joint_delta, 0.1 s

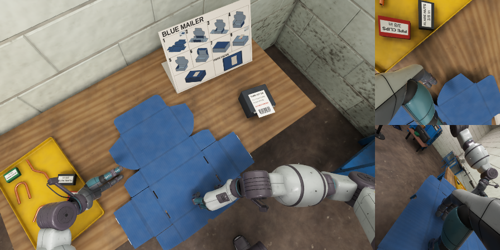R joints 35 40 -39 134 44 -66 -34, 473 -35 20, 34 3 -94, 8 99 6, 60, tips 21 18 153, 30 98 155, 5 99 154. L joints 66 55 -49 95 95 -64 112, 733 219 90, 8 -96 -26, -16 -27 95, 119, tips 21 14 152, 30 -128 154, 5 -130 155. Torso joints 467. Base. Camera 483 57 978, 28 -18 -94, -56 -83 0

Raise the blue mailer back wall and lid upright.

R497501500495501508495501t502499500i500500500m500500500 Lt500500500i500498500m500500500 B500500500
